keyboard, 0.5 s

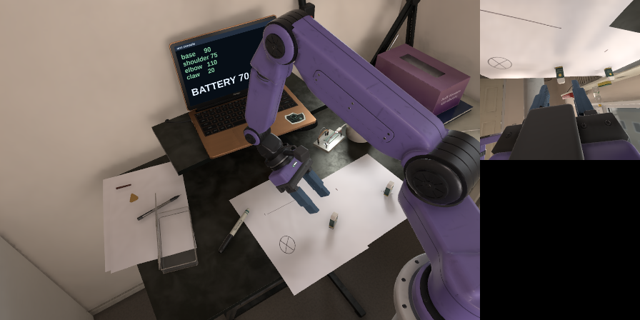R 120 667 483, 60 68 -42, 58 0 82, 46. Camera 737, -7 73 68, 100 9 0

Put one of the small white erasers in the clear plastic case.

> d7 f10 s4 e1
